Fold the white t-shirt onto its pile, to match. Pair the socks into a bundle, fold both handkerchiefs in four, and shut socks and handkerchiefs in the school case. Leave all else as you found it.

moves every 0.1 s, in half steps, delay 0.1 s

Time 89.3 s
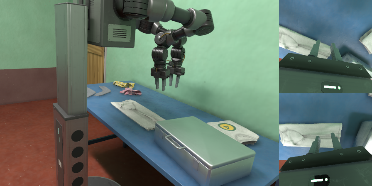C517 R537586555514598515573500431036e576487524 L561587581499600500573500432035e509491602

R486494484 B453503441
B456502445
R499498503 B466501460
L507506515498500501500 B481501478
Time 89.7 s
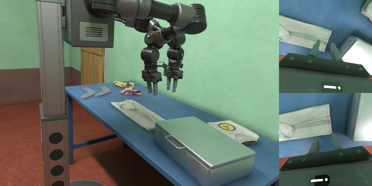C517 R523585525517598514560501420036e558487491 L551584546500600501560501420035e506491579

R514508518
L511510513
hold
hold
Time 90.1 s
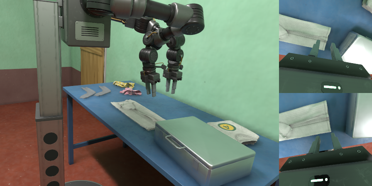C517 R523586525517598512558500419036e553487484 L551586545499600500559500419035e504491575

R492494494
hold
hold
hold
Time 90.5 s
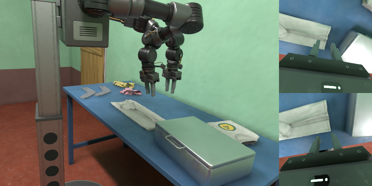C517 R521585524517598513558500419036e553486484 L550585544500600500558500419035e504491575

hold
L499498498
L497498497
R497506499e500506500 L497506499e500506500
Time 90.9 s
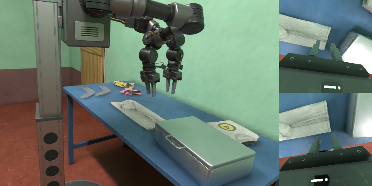C517 R522585524517598512558500419036e553487484 L550586544500600500559500419035e504491575

R500518500e500518500 L501520502e501518502
R501532502e500532500 L501532502e501532502
R503544501e500542500 L501542502e500542500
R500554500e499552498 L500552500e499550496
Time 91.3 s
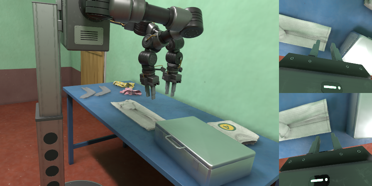C517 R522590524517598512558500419036e553490484 L550591545500600500558500419035e504495575

R497552499e499552498 L499552498e499550496
R500542500e500544500 L499544498e499544498
R501542502e500544500 L500544500e500544500
R501542502e500544500 L500544500e500544500
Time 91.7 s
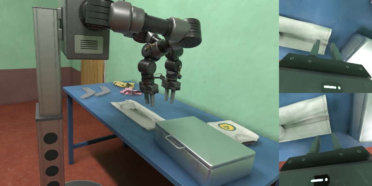C517 R522601524517598512558500419036e553501484 L550601544500600500558500419035e504505574

R500546500e500546500 L500546500e500546500
R500546500e500546500 L500546500e500546500
R500546500e500546500 L498544501e500546500
R498540501e500542500 L498540501e500542500
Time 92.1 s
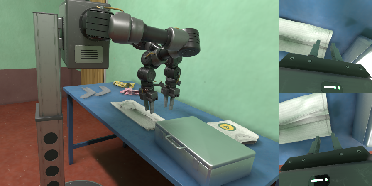C517 R522611524517598512558500419036e553511484 L550611544500600500558500419035e504515574

R498534501e500536500 L500536500e501536502
R500538500e500540500 L500540500e500540500
R499540498e500540500 L500538500e501540502
R499532498e501532502 L500530500e501534504
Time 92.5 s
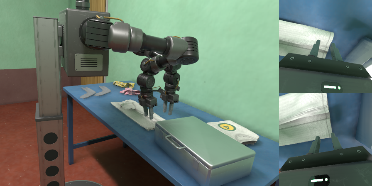C517 R522619524517598512558500419036e553520484 L550620544500600500558500419035e504524574

R500518500e501518502 L500518500e501522504
hold
hold
hold
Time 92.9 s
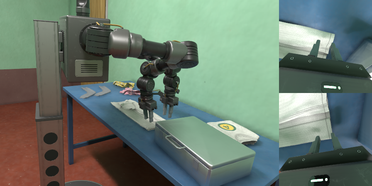C517 R522622524517598513558500419036e553524484 L550623544500600500559500419035e504529575

hold
hold
R500508500 L501508502500500500505
R499516503499500503505 L501516502500500500503
R499520503497500503500 L501518502
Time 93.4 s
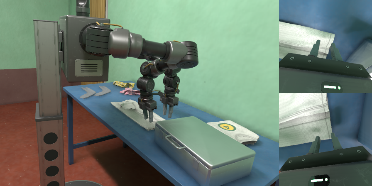C517 R522623524517598512558500419036e553524484 L550624545500600500558500419035e504529574

R499520503497500503503 L501520502
R499520503497500503500 L501520502
R497518503 L501518504
R499518503499500503500 L501518504
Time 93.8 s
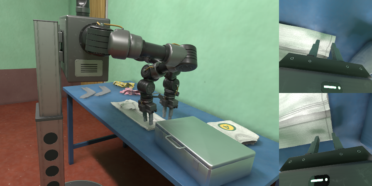C517 R522628524514598510558500419039e552529484 L551628545500600500558501419038e503533572

R498518501499500504503 L499520503499500498504
R499520503497500505500 L501520502
R499518503 L501516504
R499510503 L501510502
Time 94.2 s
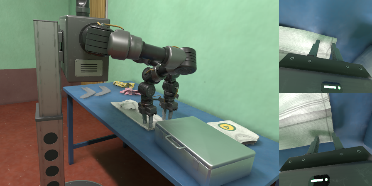C517 R521632525512599509558500419042e552531483 L551632546500600500558500419041e503535572

hold
hold
hold
hold
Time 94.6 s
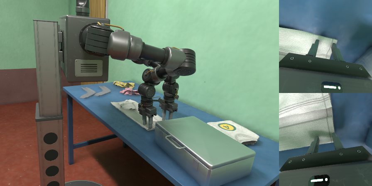C517 R521633525511599508559500419042e552532484 L551633546500600500558500419042e502536572

hold
R500502500 L500502500
L500504500
R500504500
R500504500 L500504500
R500504500500500500495 L498506501500500500495
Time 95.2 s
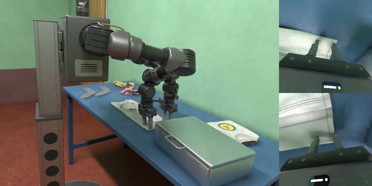C517 R521634525511599508558500419042e552533484 L551634546500600500558500419042e502536571

R499504503 L499506503
R499504503500500500494 L499506503500500500490
R499504503 L497506505
R499504504500500500496 L497504505500500500496
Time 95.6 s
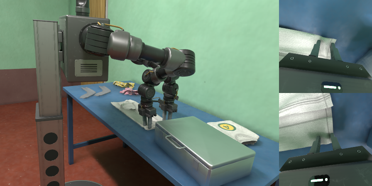C517 R521634525512599508558500419033e552533484 L551634546500600500558500419032e502537571

L497504505
R497504505500500500496 L497506503500500500496
L497506503
R497504503501500502495 L497506503501500502495
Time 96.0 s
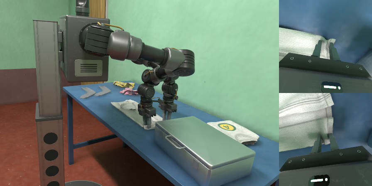C517 R521634526512599508559500419025e551533485 L550634547501600500558499419025e502537573

R497504505 L497506505
R499506504500500500496 L497506505500500500496
R497504505
R497504505500500500495 L497506505500500500495
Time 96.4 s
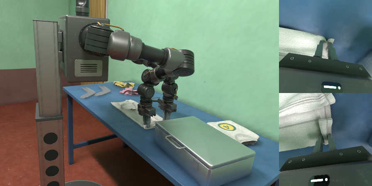C517 R520634526512599508559500419017e551533485 L550634547500600500558499419017e502537574

L497506505
R499504503500500500496 L497506505501500502496
R497506505 L497506505
R497504505501500502497 L497506505502500499497
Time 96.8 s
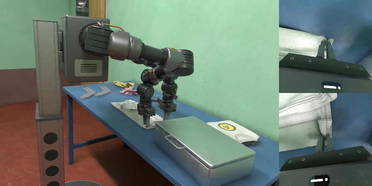C517 R520634527512599508559499419009e551534487 L549634548500600499558500419008e502537575

R497504505 L497506505
L497506505
R499504504 L497506505
R497506505 L497508505
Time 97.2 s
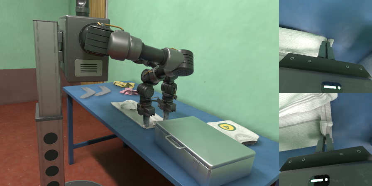C517 R519634528511599508559500419007e551534487 L549634548500600500558500419003e502536576

L497506505
hold
R500504500
hold
hold
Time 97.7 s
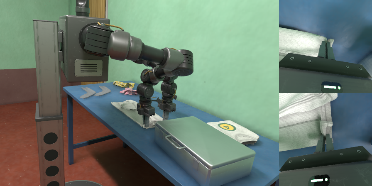C517 R519634528511599508559500419007e550534487 L549634549500600500558500419003e502536577

R499494503 L499494503
R499482503500502500500 L497482505
R497474505 L497474505500502500500
R496472506500502500500 L497472505500504500500
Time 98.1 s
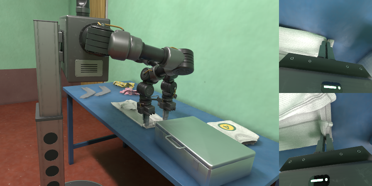C517 R519632528511599508558500418007e551532487 L549632549500600500558500419003e503535578

R496472506500502500500 L497470503501504502500
R496474506500504500500 L495472504501504502500
R494474508500504500500 L496474506500504500500
R493474511500504500500 L496476508500504500500
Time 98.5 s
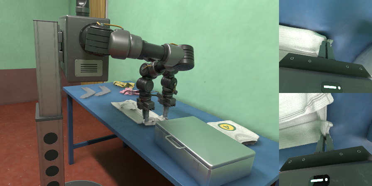C517 R518625530511599508556500417007e551527490 L548625550500600500556500417003e503530582

R492474515500506500500 L494474508500506500500
R490474516500506500500 L494472508500506500500
R489474516500506500500 L493474511498506501500
R487476519500508500500 L493474511498508501500
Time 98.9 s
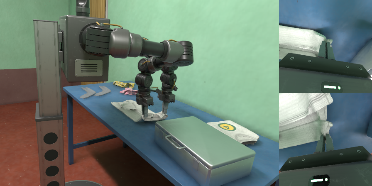C517 R516620533512599508553501415007e550524492 L547620552500600500553500415003e503526586

R486476521500508500500 L492476515500508500500
R485474524500508500500 L490476516501508502500
R483474527500510500500e482460540 L490474516501510502500
R482476529498510501500e478452547 L490474516500510500500
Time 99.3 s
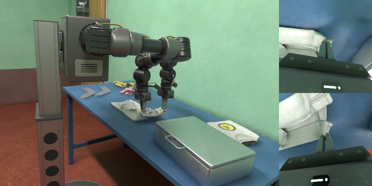C517 R513615538512599507547501412007e548520498 L545615555499600500547500412003e503522591

R483476531497510499500 L489476516500510500500
R481476532499512498500 L488476521500512500500
R480476534500512500500 L485478520500512500500
R481478532500512500500 L489478518500510500500e495474525
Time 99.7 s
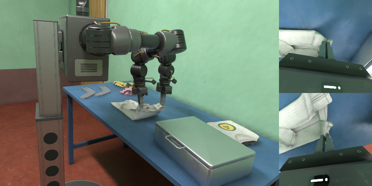C517 R509610544513599505540500408007e543512507 L543610559500600500540500408003e502518596

R488486521 L494486513500508500500e498474513
Le499488504
hold
hold
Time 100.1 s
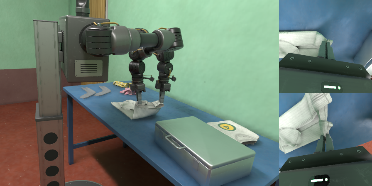C517 R507607548513599505536500407007e540510511 L541607561500600500536500407003e501513600

hold
hold
hold
B500500507
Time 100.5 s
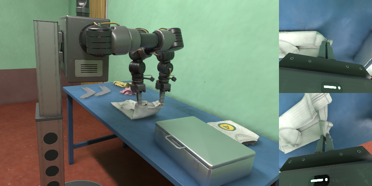C517 R507607548513599505536500407007e540510511 L541607561500600500536500407003e501514599

B500500519
L499500503 B500500534
R497500505 B500500547
B500500558
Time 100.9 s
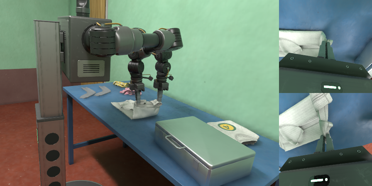C517 R505607553513599506543500409007e539510517 L538608569500600500542500409003e497514604

L497500503 B500500565
B499500570
B499500574
B499500574
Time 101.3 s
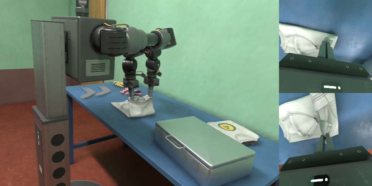C517 R494607570511599508560500420007e535510540 L523608592500600500559500419003e477514617

L498498501500498500500 B499500569
B499500561
B499500552
L503500497 B499500539
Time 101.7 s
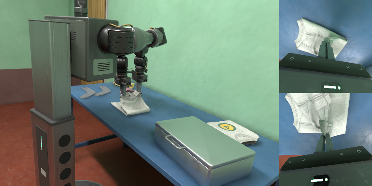C517 R478607584510599510575500434007e524510567 L502607612500600500576500435003e448514627

B500500525
L503500497 B500500511
R504500499 L503500497500502500500
hold
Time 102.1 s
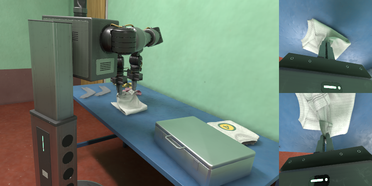C517 R474607587509599511578500438007e521510572 L497608615500600500579500438003e443514628

hold
hold
hold
hold
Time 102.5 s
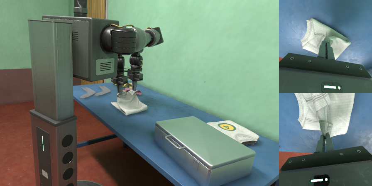C517 R475607586509599511578500438007e521510571 L497607615500600500578500438003e443514628

hold
hold
hold
R494506513497504499500 L498506507499504498500
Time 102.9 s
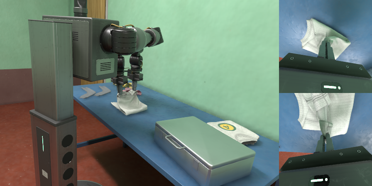C517 R475607586509599511578500438007e521510571 L497607615500600500578500438003e443514628

R488512527497510497500 L499512515497508499500
R485516532497512497500 L498516520497510497500
R487516530497510497500 L499516517497510497500
R488516527497510497500 L499516517497510497500
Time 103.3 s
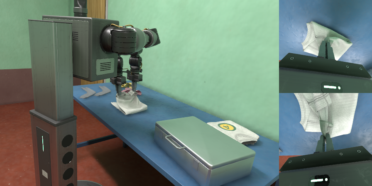C517 R473610591511599508574497433007e517512573 L497610618501600498574498433003e442515629

R490516527497510499500 L499516515497510497500
R489518525497508499500 L496516514499508498500
R489518525497508497500 L496518514499508498500
R490518522499508496500 L498518513497508497500
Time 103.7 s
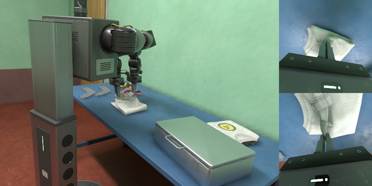C517 R470614597513599505569494428007e511516575 L497614621503600496569496428003e440517630

R492518520499508498500 L496518514497508497500
R491518518499506498500 L496518512499508498500
R491518518499506498500 L497518511499506498500
R490518516499506498500 L497518509497506499500
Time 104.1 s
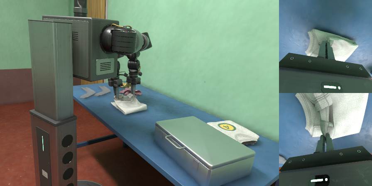C517 R468618601515599503565492424007e505519576 L496618624504600495565493424003e439520631

R492520515499508498500 L495520510497506499500
R492520515499506498500 L495522510499506498500
R492520515500506500500 L497522509499506498500
R494522513500506500500 L497520509499506498500
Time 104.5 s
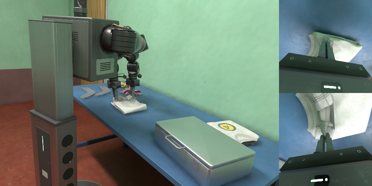C517 R466623605517599501560490421007e499524577 L495623626505600493561491421003e438523632

R495522510499504498500 L496520508499506498500
R493522511499504498500e484530497 L496522508499504498500
R492522509500504500500e494540494 L496522508499504498500
R497514505e497528497 L497514505
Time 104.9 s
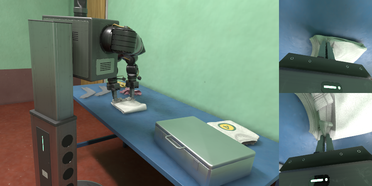C517 R465627607517599500558490419007e496530577 L494627628506600492558490419003e437526632

Re501512497
hold
hold
R498498501503502501504 L498498501503500501508
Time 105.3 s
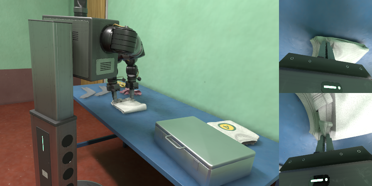C517 R465628608517599500558490419007e496532576 L494628628506600492558490419003e437527632

R498496501506502504513 L498496501506500504517
R499496503508500506500 L498496501506500506500
R499496503508500506516 L498498501506500506515
R497498503508500506500 L499498503508500506500
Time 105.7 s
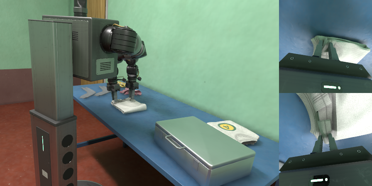C517 R465627608514599504557495418025e499531576 L494628628503600495558495419025e439526631

R497500503508500506500 L497498505508500506500
R497502503508500504500 L496500506508500504500
R496502506508498506503 L494502506508500504500
R494502508508498506500 L492504509506500506500
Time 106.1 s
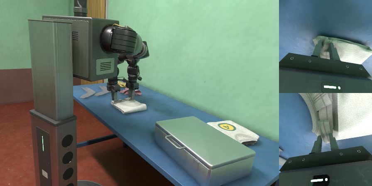C517 R464628609511599510558502418028e503532575 L493628629499600501558501419025e441525629

R493504511508500506500 L493504511506500506506
R491504511508500506500 L493504511508500506500
R491504511506500506500 L491504511508500506500
R490504514508498506500 L490502514508500506500
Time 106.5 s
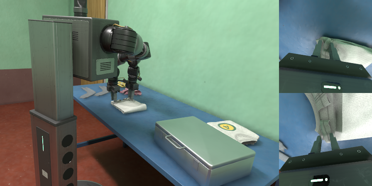C517 R463628611506599516558509419028e505533574 L491628632495600507558508419031e443526627

R489502516508498506500 L489502516509500508497
R485502518508500506500 L487502519511500507500
R485502520511500507500 L485502520511500507500
R484502522511498507500 L482500521511500507500
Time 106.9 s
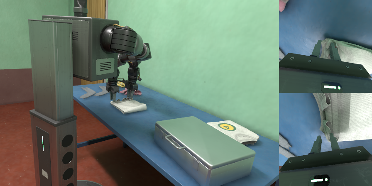C517 R459629615501597523558518420028e507534574 L488629636489598514557518420028e445526625

R484500522511498507500 L484500522509500508500
R483500520508500506500 L485502520508500506500
R487500517508500506500 L487502517508500504500
R490500514506500504500 L489502512506500504500
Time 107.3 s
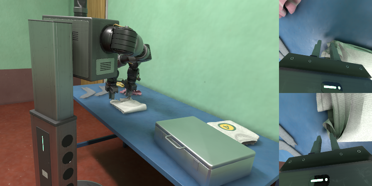C517 R457629619497596528557524422028e507535573 L486629640486597520557524421028e446526624

R494500508503500503505 L494498508503500503504
R497494503 L499492503
R500486500 L500484500
R502474499 L499476498
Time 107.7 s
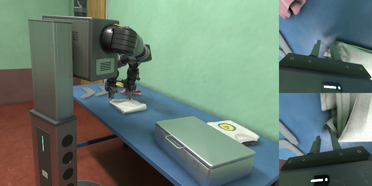C517 R456628621495595530557527422033e507536573 L484628641484596522556527422032e446526624

R501466497e506474504 L501468497500500500503
R503466497e506472504 L501466497
R503470495500500500503e508472504 L503468497
R504474494e509480501 L504472494
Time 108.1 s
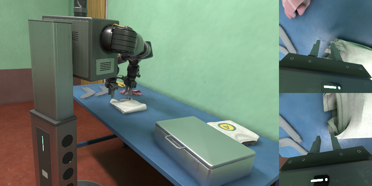C517 R456621620495595530557527422036e509530574 L485621641484596522556527422035e445520625

R508478491497500499500 L505478490
R510480486497500497500 L510480486497500499500
R511482477497500497503 L514482479495500497503
R518480471494500496500 L518480473494500496500
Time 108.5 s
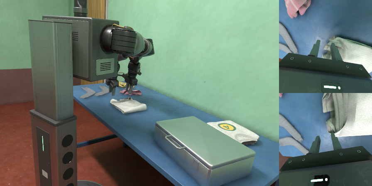C517 R458617618497596529557526422039e510527574 L486617639485597520556525421035e446518625

R523482467492500496500 L523482467494500494504
R526484464492500494500 L527484462492500494500
R529486459491502492500 L529486459490500495500
R531486454489502493500 L531486454489500493500
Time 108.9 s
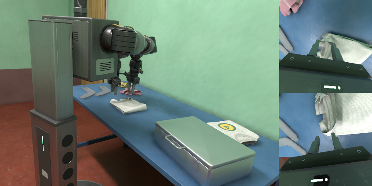C517 R463613609501597523558519420039e515523573 L492613630489598514557518420039e447515624

R532486450487500494504e516466497 L534486451489500491500
R535488446487500492500e508454499 L538488448489500491500
R536490448489502491497 L536490448489500493500
R523496467492502494500 L522494465492500496500
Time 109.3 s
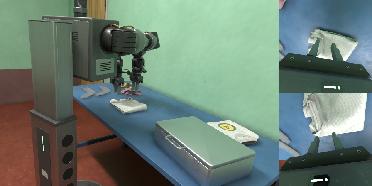C517 R470611600506598516558510419043e517517573 L499611621494600507558509419039e448514623

R508500487
L500502500499500498500
L499502503
hold
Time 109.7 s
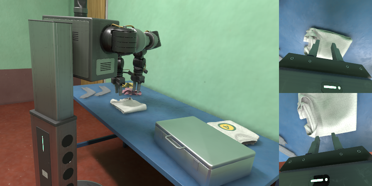C517 R472610597507599514558507419039e518516572 L501611618496600505558507419039e449515621

hold
hold
hold
R515502474e513488496 L494502502497492499503
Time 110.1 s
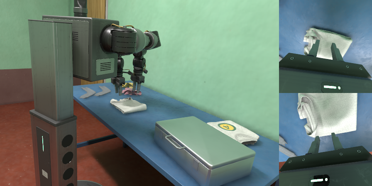C517 R472610597508599514558507419039e518516572 L501610618496600505558506419039e449515622

R531504446497498499500e524476490 L488504502497484497496
R538506431497498497500 L487506500496478495500
R538506429497500497500 L487506500497478497493
R536506431e533498485 L487508500495476497500e482504516
